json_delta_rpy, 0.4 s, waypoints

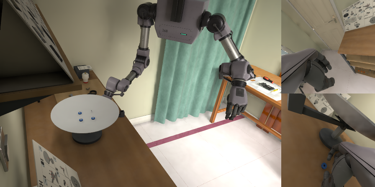R 453 -273 22, -1 0 -100, 99 -13 -1, 18, tips 15 24 109, 23 69 110, 5 43 74, -11 40 66, -27 38 59. L 462 419 307, 0 0 -100, -98 -20 0, 23, tips 15 -28 124, 22 -66 125, 5 -65 125, -11 -40 66, -27 -38 60. Base. Camera 1393 340 857, -80 -32 -50, -42 90 9

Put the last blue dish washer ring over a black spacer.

{"right": {"position": {"x": 8.5, "y": -0.3, "z": -1.4}, "rotation": {"roll": -0.1, "pitch": -0.2, "yaw": 0.0}, "thumb": {"thumb_x": 0.1, "thumb_y": -0.1, "thumb_z": 0.0}, "index": {"index_x": -0.1, "index_y": 0.1, "index_z": 0.0}, "middle": {"middle_x": 0.0, "middle_y": 0.0, "middle_z": 0.1}, "little": {"little_x": -0.1, "little_y": -0.1, "little_z": -0.2}}, "left": {"position": {"x": -0.4, "y": -0.1, "z": -0.2}, "rotation": {"roll": -0.1, "pitch": 0.0, "yaw": 0.0}, "thumb": {"thumb_x": 0.0, "thumb_y": -0.2, "thumb_z": 0.3}, "index": {"index_x": 0.0, "index_y": 0.2, "index_z": 0.0}, "middle": {"middle_x": 0.0, "middle_y": 0.1, "middle_z": 0.0}, "ring": {"ring_x": -0.2, "ring_y": 0.2, "ring_z": -0.2}, "little": {"little_x": -0.1, "little_y": -0.1, "little_z": 0.4}}}
